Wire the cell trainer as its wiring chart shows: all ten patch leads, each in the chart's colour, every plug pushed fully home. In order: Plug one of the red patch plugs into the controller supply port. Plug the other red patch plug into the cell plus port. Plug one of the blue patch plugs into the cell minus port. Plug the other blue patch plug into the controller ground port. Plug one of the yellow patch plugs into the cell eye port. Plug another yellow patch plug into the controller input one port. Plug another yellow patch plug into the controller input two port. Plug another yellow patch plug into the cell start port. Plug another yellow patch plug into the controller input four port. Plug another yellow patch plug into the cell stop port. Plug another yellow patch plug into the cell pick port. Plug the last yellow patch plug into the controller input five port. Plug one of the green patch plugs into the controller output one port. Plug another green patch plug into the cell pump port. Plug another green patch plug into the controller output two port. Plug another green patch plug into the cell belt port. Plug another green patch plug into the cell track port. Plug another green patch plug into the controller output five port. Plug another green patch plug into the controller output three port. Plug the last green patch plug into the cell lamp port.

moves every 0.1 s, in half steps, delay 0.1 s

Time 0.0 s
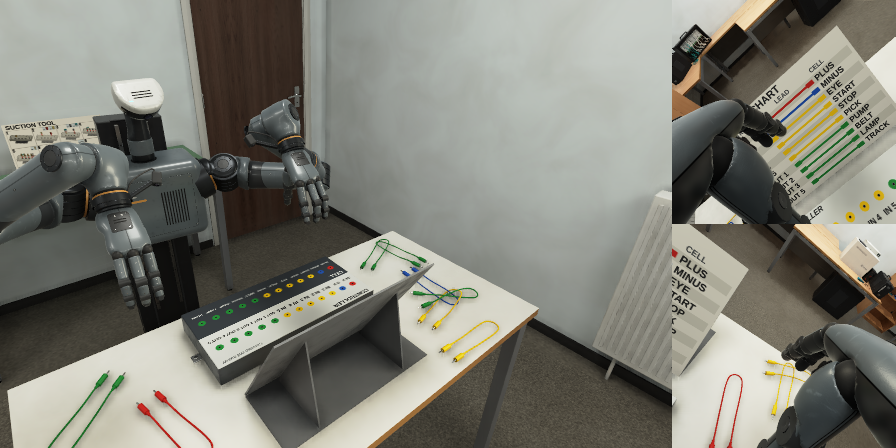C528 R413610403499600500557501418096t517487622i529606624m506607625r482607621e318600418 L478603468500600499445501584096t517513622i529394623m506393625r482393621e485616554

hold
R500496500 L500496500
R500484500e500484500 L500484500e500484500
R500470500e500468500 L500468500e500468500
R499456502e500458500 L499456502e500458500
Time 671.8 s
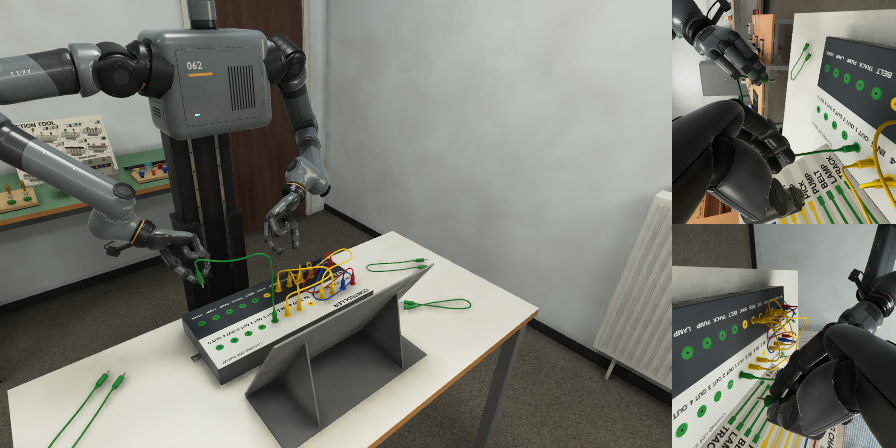C528 R421636445559569458555503584004t517535624i524556625m506556625r486543556e324534436 L471634477534569437587501549025t517474624i525432625m506433624r487459567e474586601

R512496507502494508500 L506492518498508499500
R513496510503494507500 L503490518501508498500
R511498509502494508500 L505490519501508498500
R517500515501490510500 L507490523498510499500
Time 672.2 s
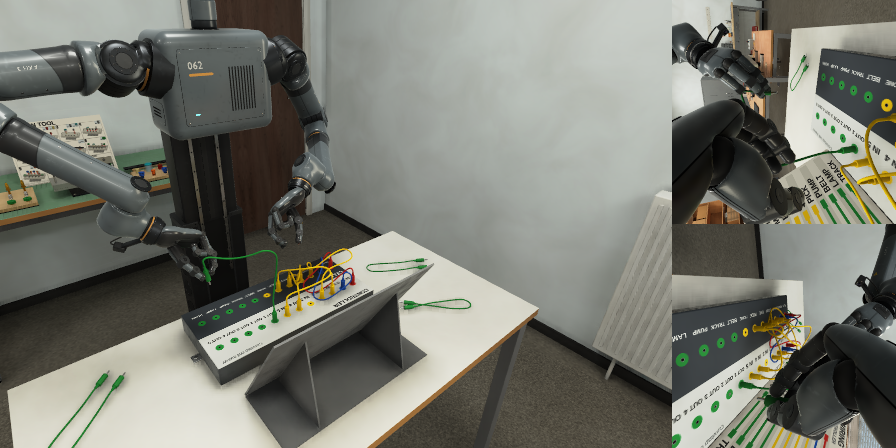C528 R425636447557573462550506586004t517535624i524556625m506556625r486543556e334529426 L473632481531569434590501543025t517474624i525432625m506433624r487459567e481581604

R527504521501486510500 L508490529499514497500
R531510526499486509500 L508490529499514497500
R527518528499486506500e576506460 L508494526498510499500
R521522527499488502500e563516473 L503496518498506499500
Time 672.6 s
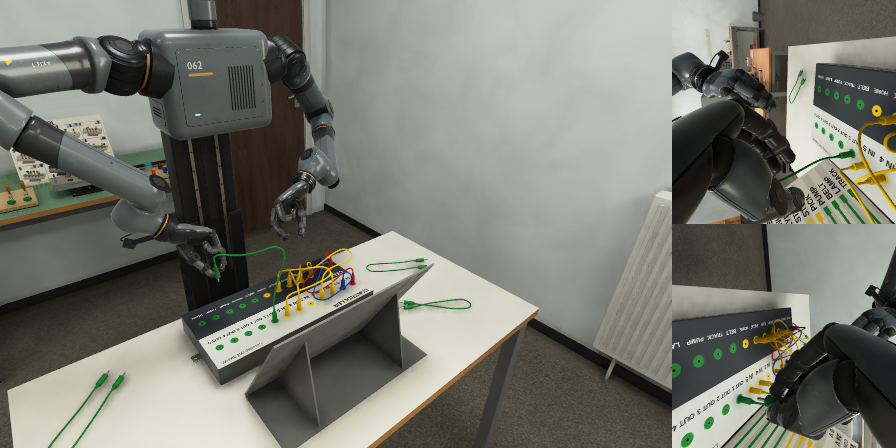C528 R430637452555577467542508590004t517535624i524556625m506555625r486543556e349526416 L474630486525568431594499534025t517474624i525432625m506433624r487459567e485575608

R517522527500490500500
R512516522e539516486
R510510513500496500500
R509506508
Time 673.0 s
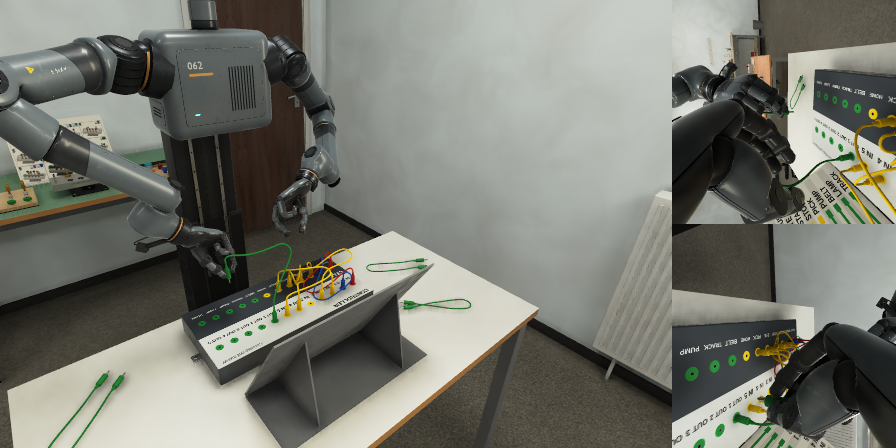C528 R434641457557577471535509593004t517535624i524556625m506555625r486543556e361530412 L475629489524567430595499531025t517474624i525432625m506433624r487459567e486574610

R504502505500498500500
hold
hold
R498502499
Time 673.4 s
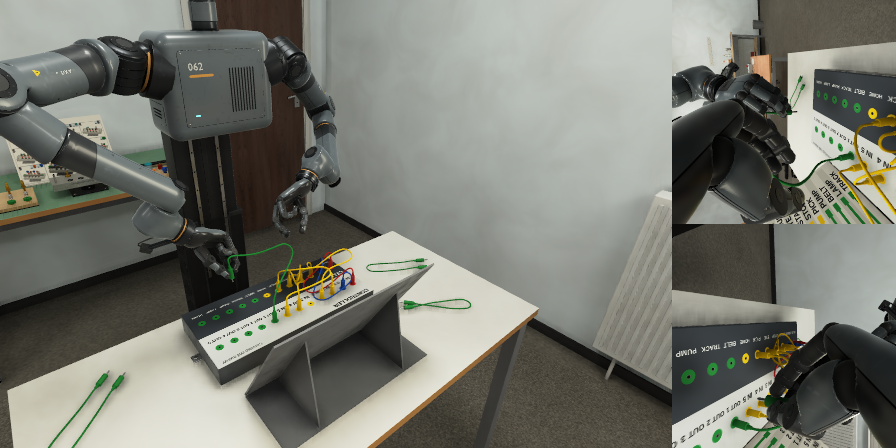C528 R435642458557577472534509594004t517535624i524556625m506555625r486543556e363531411 L475629489524567430595499531025t517474624i525432625m506433624r487459567e486574610

R496512500502500501500e507506500
R492522502
R489532503502500501500
R486540503502500504500
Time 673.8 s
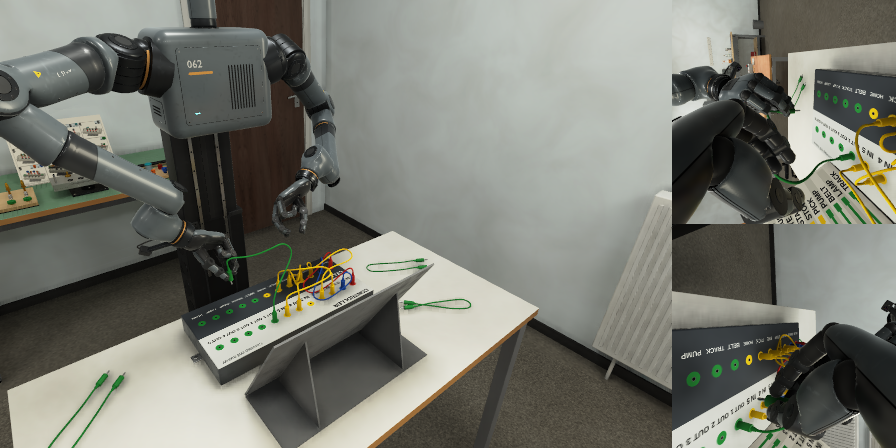C528 R434644458557577472534509594004t517535624i524556625m506555625r486543556e363532411 L475629488524567430595499532025t517474624i525432625m506433624r487459567e486573610

R486542503
R489546503501502503500
R491548504
R494546501
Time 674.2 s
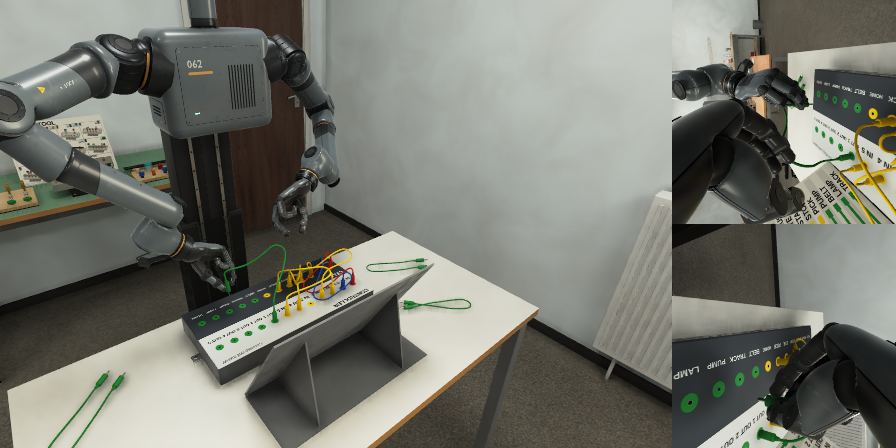C528 R431654459555579473534508594004t517535624i524556625m506555625r486543556e363540412 L475629489524567430595499531025t517474624i525432625m506433624r487459567e486573610

R497540501
R499532502
R499524502
R498518499i500495498m500493497
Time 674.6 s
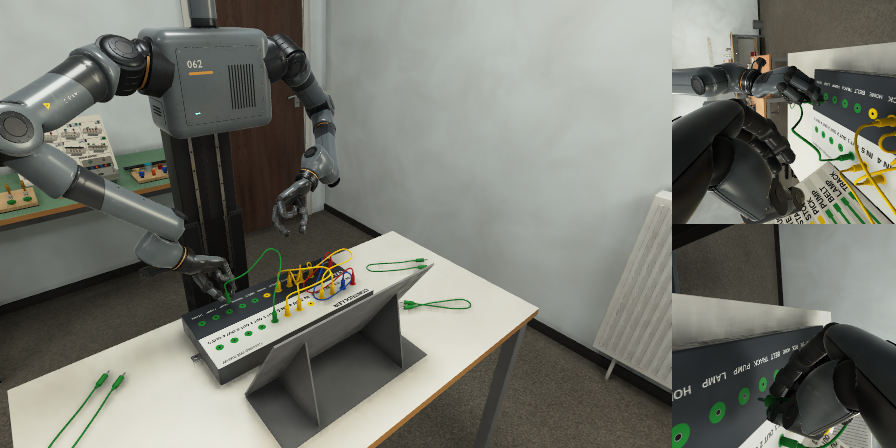C528 R430663459555579473534508594004t517535624i524556625m506555625r486543556e362548414 L475629489524567430595499531025t517474624i525432625m506433624r487459567e486573610

hold
R500502500
hold
hold
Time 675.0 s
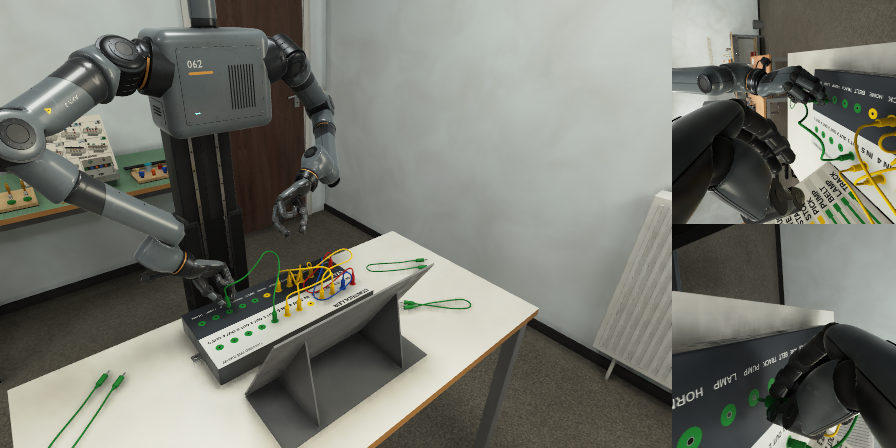C528 R430665459555579473534508594003t517535624i524555624m506555625r486543556e362550415 L475629489524567430595499531025t517474624i525432625m506433624r487459567e486573610

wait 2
R499502502
hold
R499504502
hold
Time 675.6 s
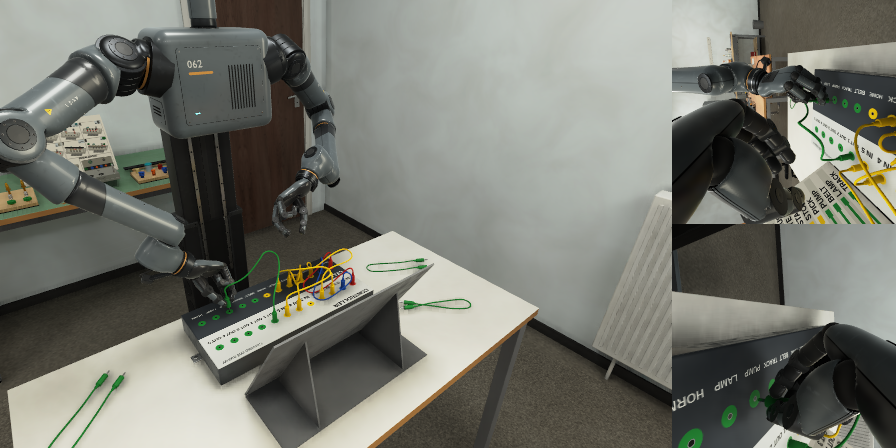C528 R430666459555579473534508594003t517535624i524555624m506555625r486543556e362550415 L475629489524567430595499531025t517474624i525432625m506433624r487459567e486573610

R500504500
R500504500
R500506500
R500506500
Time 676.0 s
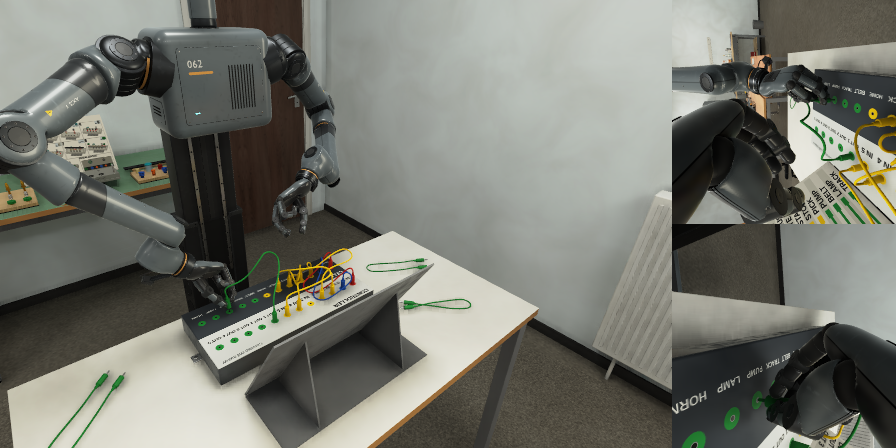C528 R430667460555579473534508594003t517535624i524555624m506555625r486543556e362551416 L475629489524567430595499531025t517474624i525432625m506433624r487459567e486573610

R500506500
R500506500
hold
hold
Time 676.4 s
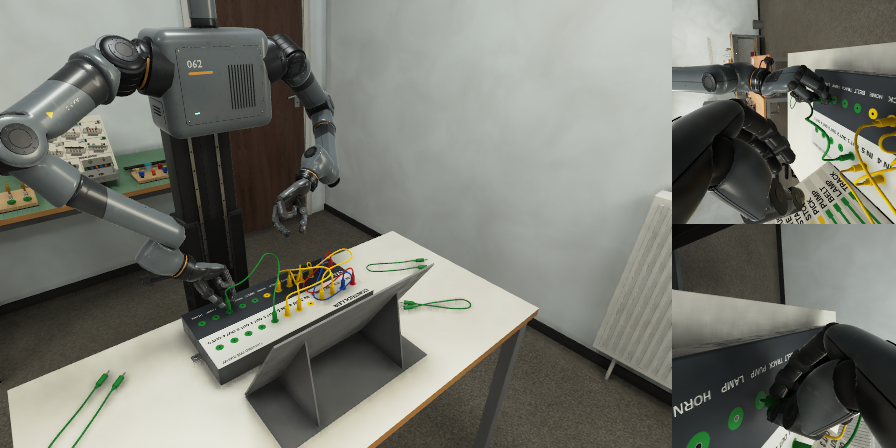C528 R430668460555579473534508594003t517535624i524554624m506556625r486543556e361552416 L475629489524567430595499531025t517474624i525432625m506433624r487459567e486573610

hold
Rt502517494i499494498m500490496r500500501
Rt503525490i499489496m500486493
Rt503527489
hold
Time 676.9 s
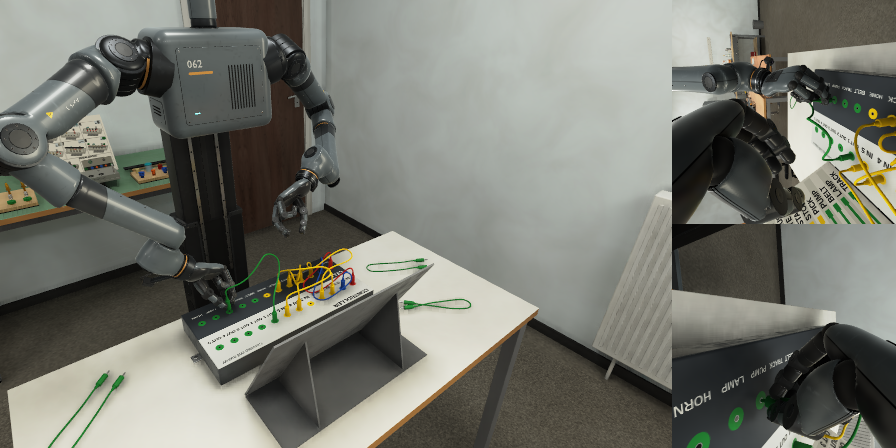C528 R430668460555579473534508594002t517536624i524553624m506555625r486543557e361552416 L475629489524567430595499531025t517474624i525432625m506433624r487459567e486573610

R500504500i499489495m500485492
R500506500
R500508500
R503508499
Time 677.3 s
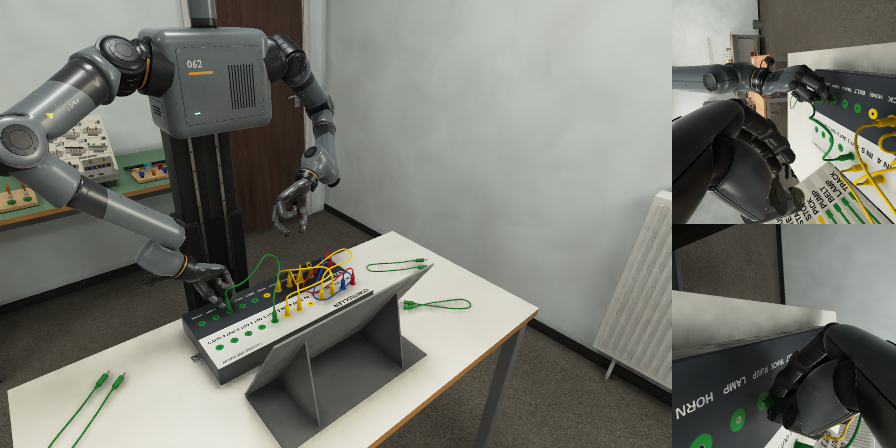C528 R430668460555579473534508594001t517536624i524553624m506555625r486543557e361553416 L475629489524567430595499531025t517474624i525432625m506433624r487459567e486573610

R501510498
R500510500
R500512500
R499514497
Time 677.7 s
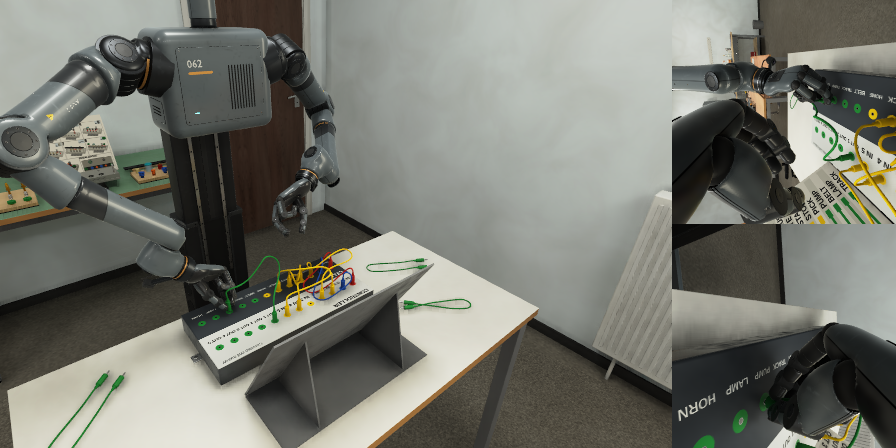C528 R430669460555579473534508594001t516536624i524553623m506555625r486543557e361554417 L475629489524567430595499531025t517474624i525432625m506433624r487459567e486573610

R499514497
R498514499
R498512499
R498514499
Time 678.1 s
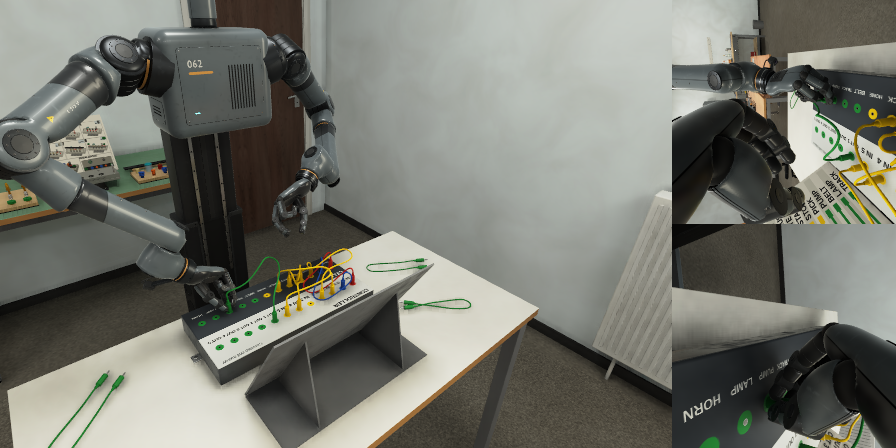C528 R430670460555579473534508594001t516536624i524553623m506555625r486543557e360555417 L475629489524567430595499531025t517474624i525432625m506433624r487459567e486573610

R498514499502500501500
hold
hold
R500510500
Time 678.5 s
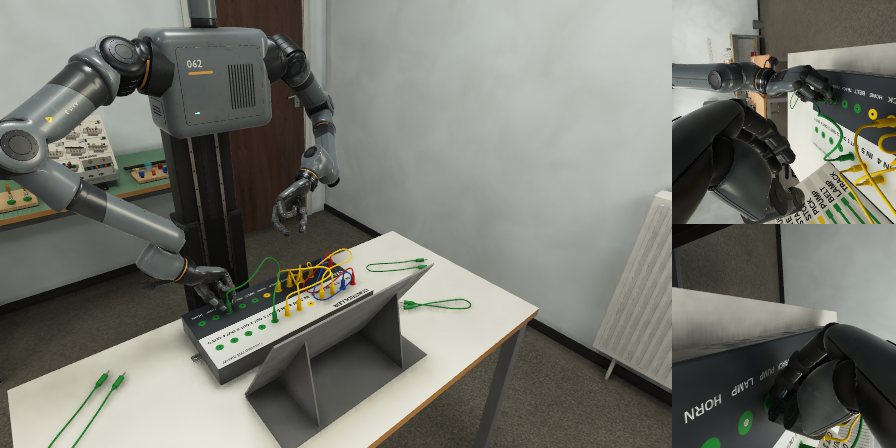C528 R430671460556579473534508594001t515536624i524552623m506555625r486543557e359555418 L474629489524567430595499531025t517474624i525432625m506433624r487459567e486573610

R500508500
R500506500
R500504500
R500502500
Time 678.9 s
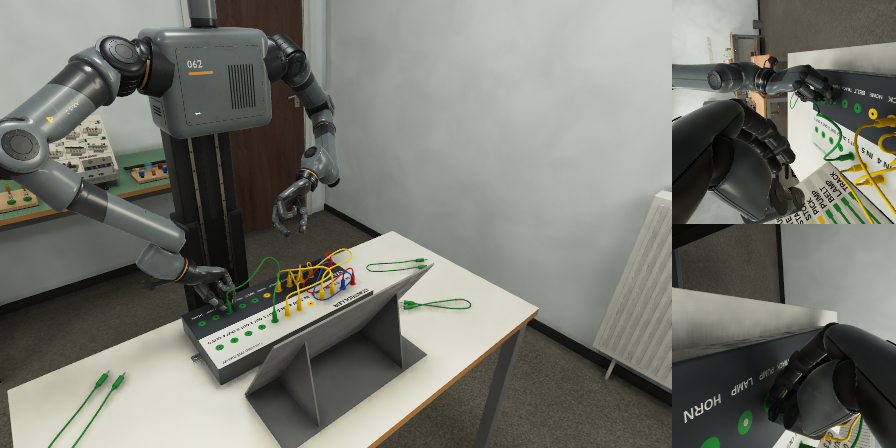C528 R430670460555579473534508594001t516536624i524552623m506555625r486543557e360555418 L475629489524567430595499531025t517474624i525432625m506433624r487459567e486573610

Ri499490496
Rt503518493i500496498m500491495r500499502
Rt502503498i501506500m500503498r500499505
Rt501492500i501512501m500511500r500497507
R499502502t501490500i501514501m500511499r500498507
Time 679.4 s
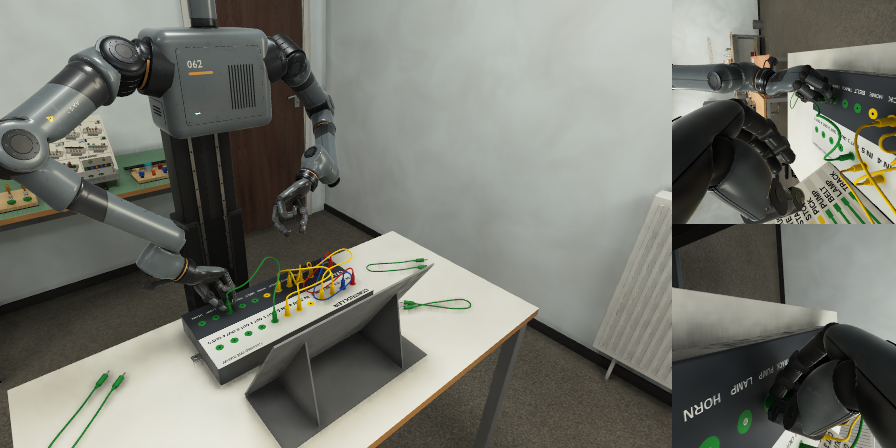C528 R430670460555579473534508594002t516536624i524553623m506556625r487542558e360555417 L475629489524567430595499531025t517474624i525432625m506433624r487459567e486573610

Rt500489501i501514502m500509500r500499506
Rt500495500i501512502m500503500r500500505
Rt500499500i501511502
Rm500499500
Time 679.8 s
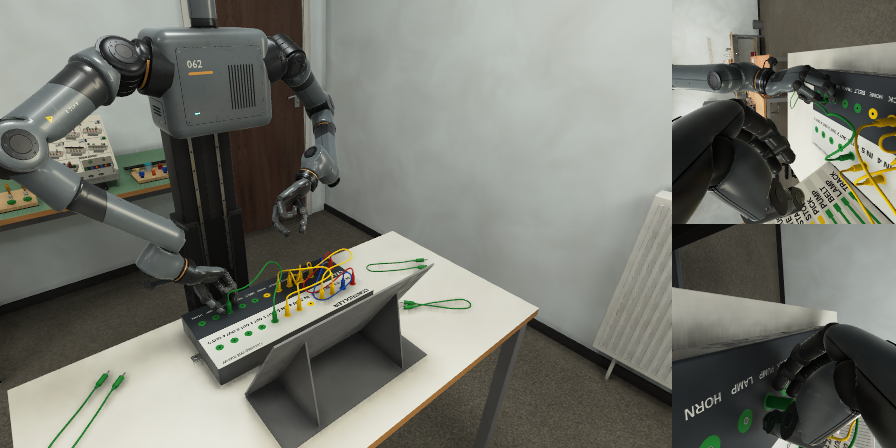C528 R430670460555579473534508594024t517525624i525564624m506568625r487540567e360555418 L475629489524567430595499531025t517474624i525432625m506433624r487459567e486573610

Ri501510502
hold
Rr500501500
Rr500501499
R501502503i501509502 L501500498
R494492506r500500499 L503494488
R486482508i501508501 L504486474502502501500
